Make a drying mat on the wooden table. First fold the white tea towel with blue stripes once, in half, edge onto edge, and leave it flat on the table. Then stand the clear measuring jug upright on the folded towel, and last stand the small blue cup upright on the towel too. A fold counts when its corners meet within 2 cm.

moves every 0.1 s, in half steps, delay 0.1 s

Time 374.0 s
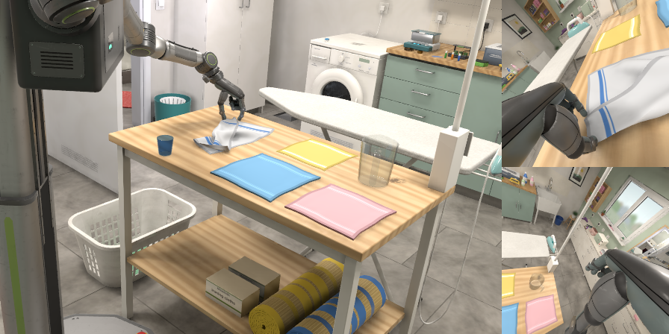C524 R563477614500600500600500507114t518487647i525624648m505625649r485625645l467623622e499486568 L495682789503600500400503504027t518476648i518413649m508448588r489452579l475454571e408598741

L489500498t500496500i500504500
L486502498501500493500t500496500i500504500
L487502497500500494500t500496500i500504500
L487502497500500494500i500504500
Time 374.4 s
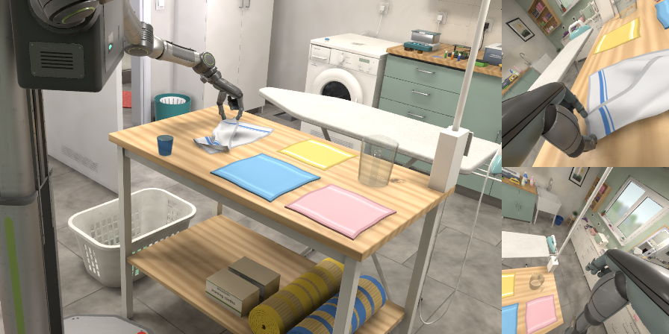C524 R562477614500600500600500507114t518487647i525624648m505625649r485625645l467623622e499486568 L493682790507600500400507504020t518471648i518418649m508448588r489452579l475454571e406598742

L487502497500500494500t500497500i500504500
L487502497500500494500t500497500i500504500
L487502497501500493500i500504500
L486502498501500493500t500498501i500505500
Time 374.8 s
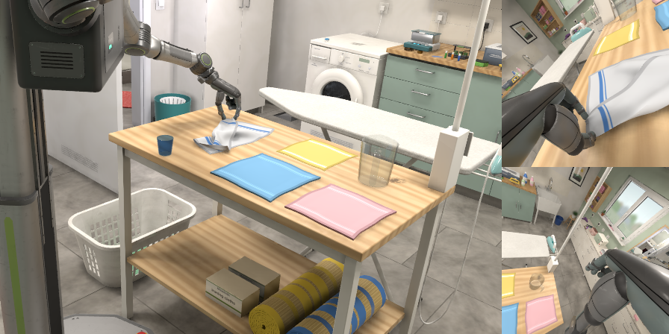C524 R563477614500600500600500507114t518487647i525624648m505625649r485625645l467623622e499486568 L492682789509600499401509504013t518466647i518422649m508448588r489452579l475454571e403598742

L484502497499500492500i500505500
L484502497499500492500t499498501i500505500
L484504497499500489500t500498501i501505500
L486504498499500486500t500498501i501505500
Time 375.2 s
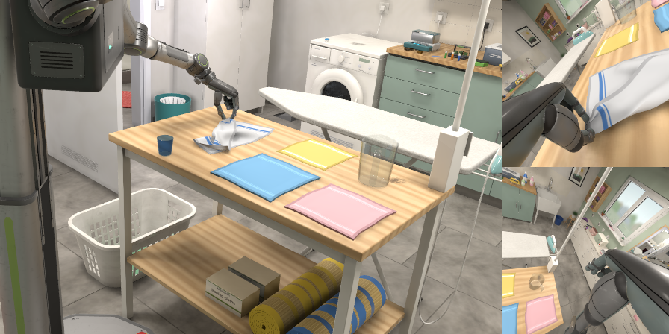C524 R563477614500600500600500507114t518487647i525624648m505625649r485625645l467623622e499486568 L490681789514599499401514504004t518460647i518428649m508448588r489452579l475454571e400598742

L487504497500500487500t500498501i501505500
L491504498t500497500i500505500
Lt499497500i500505500
Lt500497501i501506500
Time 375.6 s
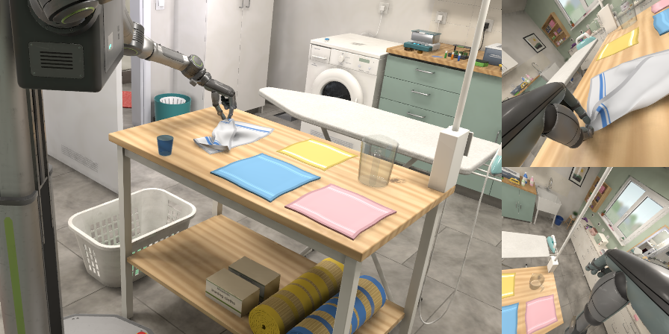C524 R562477614500600500600500507114t518487647i525624648m505625649r485625645l467623622e499486568 L488681790520598499402520504000t518455647i519434650m508448588r489452579l475454571e398599741

L498502496i501506499
L500498497t500497500i501506498
L503490497t499495500
L507478498t500494499
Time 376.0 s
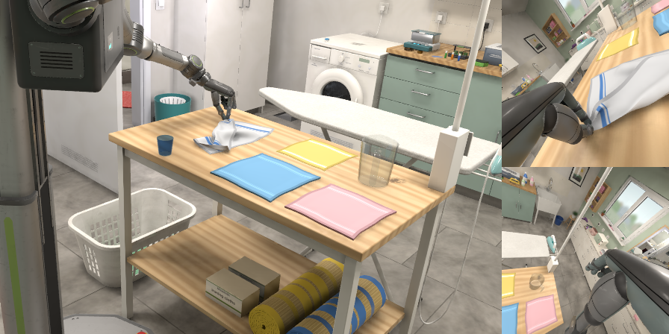C524 R563477614500600500600500507114t518487647i525624648m505625649r485625645l467623622e499486568 L488681790520598499402520504000t518453648i520439649m508448588r489452579l475454571e398599741

L511466496t500493499
L511460496t500493499i500504499
L507468495
Li501505499
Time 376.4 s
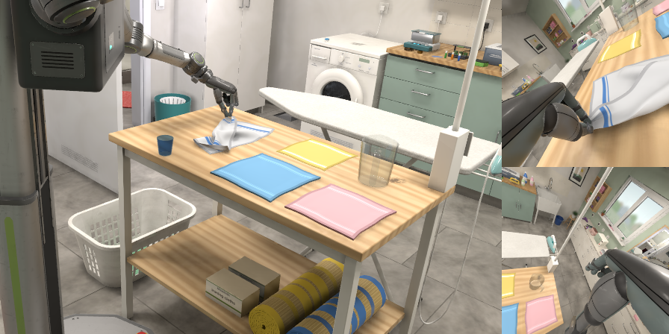C524 R563477615500600500600500507114t518487647i525624648m505625649r485625645l467623622e500486568 L491677790520598499402520504000t517451649i519437650m508448588r489452579l475454571e396596743

Lt501494498
Lt502480493i503519493m500500498r500500498l500500498
Lt500498498i500503499m500500496r500500497l500500497
Lt501496498i501505498m500500497
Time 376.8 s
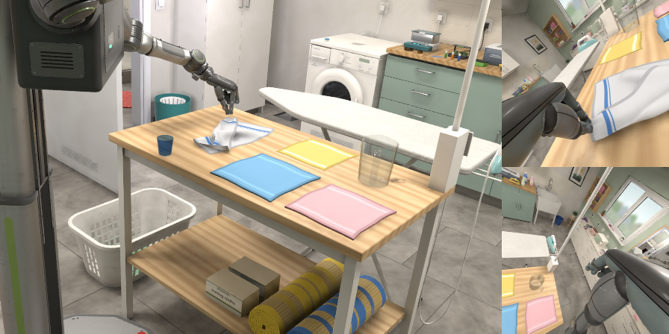C524 R563477615500600500600500507114t518487647i525624648m505625649r485625645l467623622e500486568 L491675790520598499402520504000t517449649i519437650m508448587r489452577l475454570e396595743

Lt502491497i502510497m500500499l500500499
Lt504472487i506528487m500500496r500500497l501499497
Lt503478491i504522491r500500497
Lt501489495i502511496m500500496r499500497l501499497
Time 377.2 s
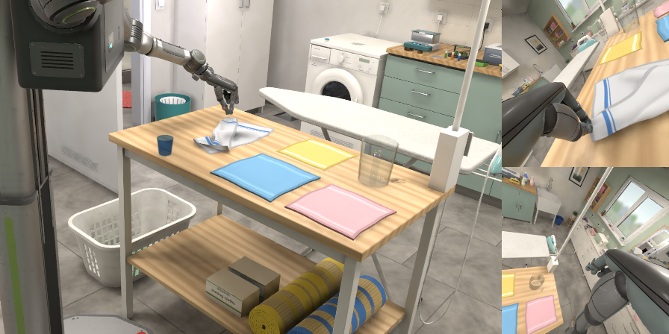C524 R563477615500600500600500507114t518487647i525624648m505625649r485625645l467623622e500486568 L491675789520598499402520504000t517450648i520438650m508448583r489452574l475453567e396595743

Lt502492496i502507497m500500496r499500497l500499497
Lt501498498i501502499r500499497
Lm500500497r500499497l500499497
L498494496t500499499i500501500r500499499l500500499
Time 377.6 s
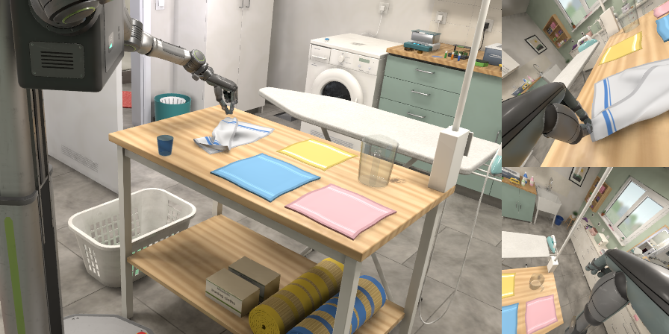C524 R563477615500600500600500507114t518487647i525624648m505625649r485625645l467623622e500486568 L491675790520598499402520504000t517451647i520437650m508448578r488452570l475452563e396595743

L498488496t500508500i499492501m500500503r500500502l501500502
L498484496t500519500i498480501m500500507r500501508l500501504
L502484494500498503500t500522500i498478500m500500507r500501507
L507490492500496506500t500515500r500500505l501503504
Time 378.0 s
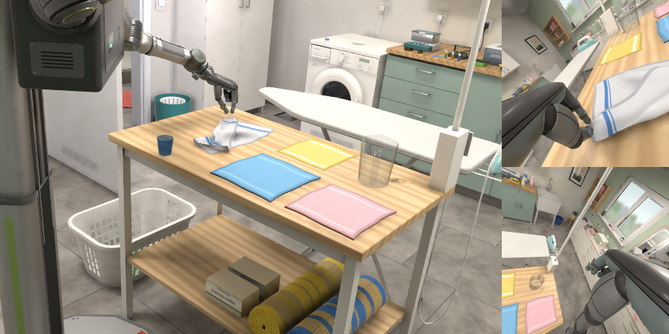C524 R563477615500600500600500507114t518487647i525624648m505625649r485625645l467623622e500486568 L491674789520598499402520504003t517459647i519429650m508448581r488452573l475452565e395595744

L510494488499496507500m500500503r500500502l501502504
L510496488499496507500t501501501m500500503r500500502
L512496486501496508500
L513496488501496508500i500501500m500500502l500499501
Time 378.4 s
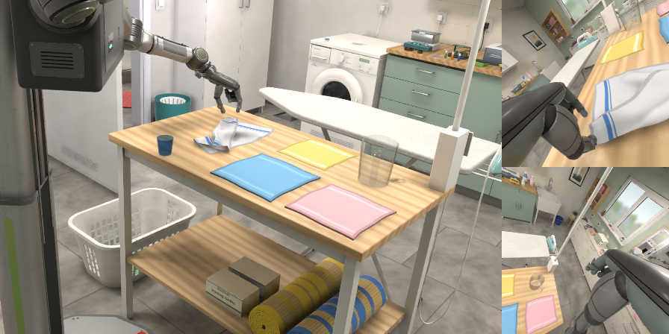C524 R563477615500600500600500507114t518487647i525624648m505625649r485625645l467623622e500486568 L493674788516599499401516501025t518474648i518414650m508448587r489452578l475454570e396594744

L513496488501496508500t500499500
L510498488501496508500
L510498488501496508500
L509502489
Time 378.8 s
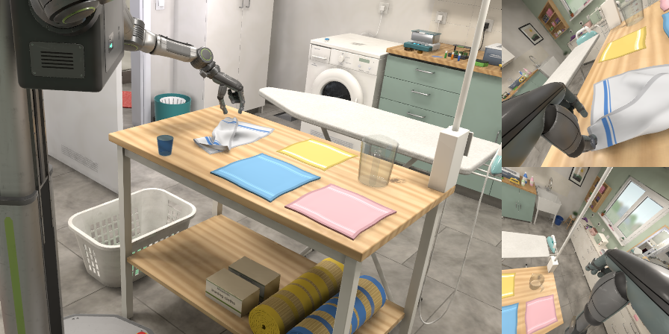C524 R563477615500600500600500507114t518487647i525624648m505625649r485625645l467623622e500486568 L495674786510599500401510499024t518473648i518415650m508449588r489452579l475454571e398595744

L507510492500498503500
L501520496
L497526497t500499500
L497528497502500501500
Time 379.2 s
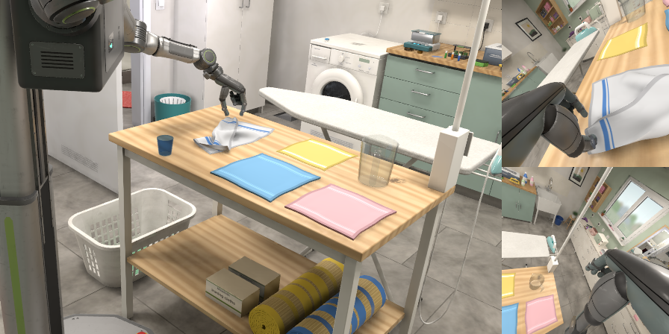C524 R563477615500600500600500507114t518487647i525624648m505625649r485625645l467623622e500486568 L496677786508600500400508498024t518473648i518415650m508449588r489452579l475454571e401597742

L498528496
L498522496
L497514497500500500500
hold
